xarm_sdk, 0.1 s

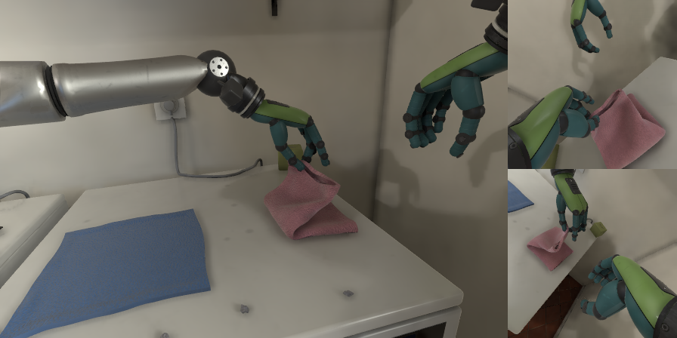R 723 -84 157, 0 1 -100, 56 83 1, 42, tips 15 18 124, 21 76 125, 4 75 125, -13 76 122, -27 78 109. L 703 123 102, 16 -13 -98, -63 75 -20, 10, tips 19 -47 122, 21 -93 127, 4 -51 127, -12 -69 122, -28 -90 109. Camera 254 -90 269, 77 55 -33, 56 -82 -6
right.set_servo_cartesian([722.8, -84.3, 156.9, 179.5, -0.4, 145.9])
right.set_gripper_position(375)
right.move_thumb(14.9, 18.2, 124.2)
right.move_index(21.0, 75.8, 125.2)
right.move_middle(4.1, 75.4, 125.4)
right.move_ring(-12.7, 75.8, 121.7)
right.move_little(-27.4, 78.1, 109.2)
left.set_servo_cartesian([703.0, 123.3, 101.8, -168.3, 2.0, -139.6])
left.set_gripper_position(89)
left.move_thumb(18.8, -47.0, 121.6)
left.move_index(20.5, -93.3, 127.5)
left.move_middle(3.7, -50.7, 127.3)
left.move_ring(-12.2, -69.0, 121.8)
left.move_little(-27.7, -90.3, 108.9)

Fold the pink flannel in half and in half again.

right.set_servo_cartesian([722.8, -84.6, 156.7, 179.5, -0.4, 145.9])
right.move_thumb(14.8, 18.3, 124.2)
right.move_index(20.8, 76.1, 124.7)
right.move_middle(4.4, 74.7, 125.1)
right.move_ring(-12.7, 75.7, 121.7)
right.move_little(-28.1, 77.2, 109.0)
left.set_servo_cartesian([698.5, 128.9, 102.8, -168.1, 1.7, -139.7])
left.set_gripper_position(0)
left.move_thumb(16.5, -54.5, 117.9)
left.move_index(20.6, -94.1, 127.6)
left.move_middle(4.6, -41.9, 122.7)
left.move_ring(-12.2, -69.1, 121.7)
left.move_little(-27.5, -90.3, 109.0)
